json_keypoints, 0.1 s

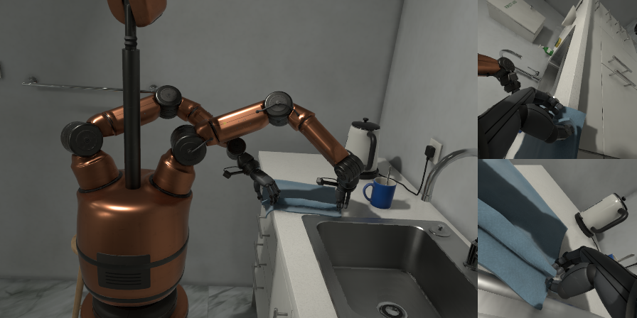R -6 -705 933, 0 0 -100, 94 -34 0, 16, tips 13 29 102, 18 57 105, 4 58 105, -10 57 102. L 16 -456 933, -8 -27 -96, 67 70 -25, 31, tips 13 -18 104, 18 -61 105, 3 -61 105, -10 -61 102. Camera -1311 -255 1590, 93 -6 -35, -4 -100 7
{"right": {"points": [-5.6, -704.8, 1053.4, -22.5, -699.3, 933.4, 10.9, -711.3, 933.4], "thumb": [13.5, 29.2, 102.4], "index": [17.7, 56.5, 104.5], "middle": [3.6, 58.2, 104.5], "ring": [-10.4, 56.6, 102.0]}, "left": {"points": [24.9, -423.1, 1047.7, 32.7, -438.5, 926.3, -1.3, -473.7, 939.1], "thumb": [12.7, -17.8, 104.4], "index": [17.6, -60.8, 105.0], "middle": [3.3, -61.0, 105.4], "ring": [-10.5, -60.6, 101.7]}}

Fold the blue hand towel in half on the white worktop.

{"right": {"points": [-26.8, -704.4, 1056.9, -49.2, -696.7, 936.9, -4.7, -712.8, 936.9], "thumb": [12.3, 19.3, 104.5], "index": [17.7, 60.1, 105.0], "middle": [3.6, 59.4, 105.8], "ring": [-10.4, 60.0, 102.0]}, "left": {"points": [23.5, -415.9, 1051.8, 19.3, -435.9, 930.8, -13.7, -470.4, 948.3], "thumb": [12.8, -17.7, 104.5], "index": [17.8, -61.4, 105.3], "middle": [3.3, -61.3, 105.9], "ring": [-10.4, -60.6, 101.7]}}
